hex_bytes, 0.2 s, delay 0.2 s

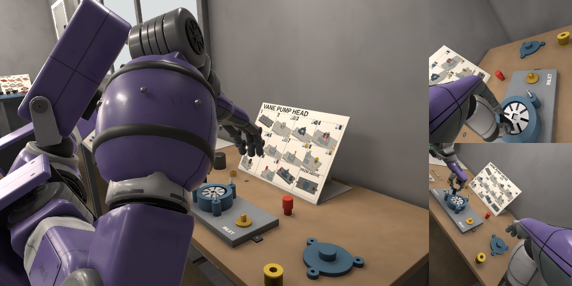R -3 194 474, 0 100 -1, 59 1 81, 96, tips 16 -32 111, 21 125 112, 4 125 113, -13 126 109. L -61 376 931, -1 100 0, -99 -1 16, 6, tips 15 -31 124, 16 -60 125, 7 -44 63, -10 -43 56. Base. Camera 517, -2 30 95, 100 7 0

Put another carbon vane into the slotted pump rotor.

8008008008008008000008008008008008008008008008008008008008068018097EA7FC7F6FFF800800800800800800800800800800800800800800800
